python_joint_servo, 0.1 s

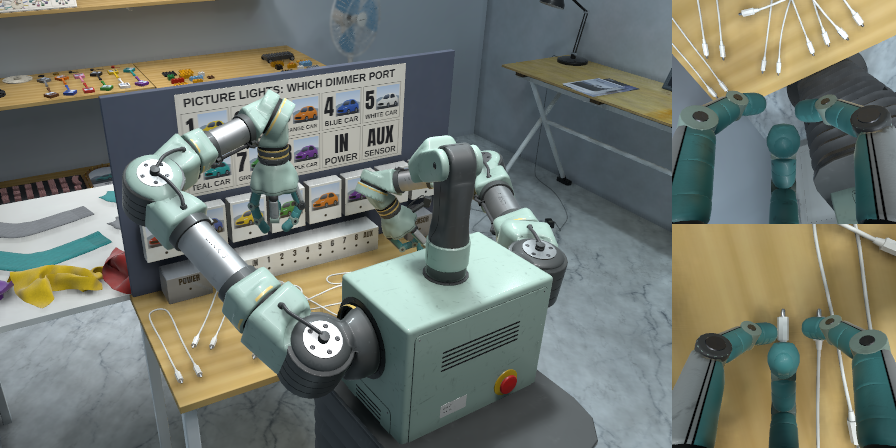R joints 97 33 -115 73 -138 122 45, 555 -375 44, -17 -50 -85, -69 68 -26, 26, tips 0 -15 147, 23 13 147, 18 -11 100. L joints 119 24 -90 97 -104 121 -56, 444 79 287, 0 0 -100, 0 -100 0, 28, tips 0 19 141, 23 -13 147, 18 10 96. Torso joints 280. Base. Camera -626 583 924, 76 -45 -47, -51 -86 0
right.servo_j([1.687, 0.575, -2.005, 1.276, -2.400, 2.123, 0.792])
right.gripper.move(0.026)
right.move_thumb(0.000, -0.015, 0.147)
right.move_index(0.023, 0.013, 0.147)
right.move_middle(0.018, -0.011, 0.100)
left.servo_j([2.078, 0.417, -1.573, 1.694, -1.811, 2.116, -0.986])
left.gripper.move(0.028)
left.move_thumb(0.000, 0.019, 0.141)
left.move_index(0.023, -0.013, 0.147)
left.move_middle(0.018, 0.010, 0.096)
torso.move(0.280)
base.move(0.000, 0.000, 0.000)

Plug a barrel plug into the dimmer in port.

right.servo_j([1.664, 0.567, -1.999, 1.259, -2.403, 2.102, 0.795])
right.move_thumb(0.000, -0.016, 0.147)
right.move_middle(0.018, -0.010, 0.096)
left.move_thumb(0.000, 0.020, 0.141)
